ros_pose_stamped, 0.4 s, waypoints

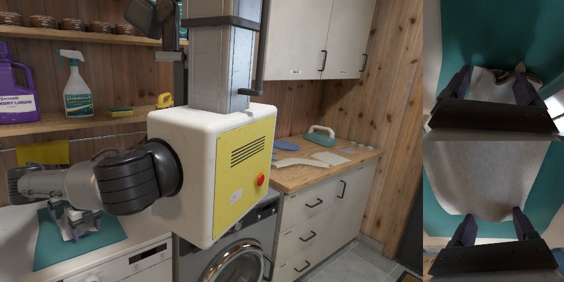R 489 129 33, 0 0 -100, -10 -99 0, 68. L 658 126 37, 0 0 -100, -10 -100 0, 82. Base. Camera -336 482 653, 56 -76 -31, -80 -60 4
right_pose: {position: {x: 0.4890, y: 0.1292, z: 0.0333}, orientation: {x: -0.999, y: 0.050, z: -0.001, w: 0.001}}
right_gripper: {position: 0.0682}
left_pose: {position: {x: 0.6577, y: 0.1255, z: 0.0372}, orientation: {x: 0.999, y: -0.049, z: 0.002, w: 0.001}}
left_gripper: {position: 0.0816}
base: {forward: 0.0000, left: 0.0000, turn_left: 0.000}

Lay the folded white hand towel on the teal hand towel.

right_pose: {position: {x: 0.4882, y: 0.1281, z: 0.0304}, orientation: {x: -0.999, y: 0.050, z: 0.000, w: 0.000}}
right_gripper: {position: 0.0684}
left_pose: {position: {x: 0.6566, y: 0.1239, z: 0.0342}, orientation: {x: 0.999, y: -0.049, z: 0.003, w: 0.000}}
left_gripper: {position: 0.0819}
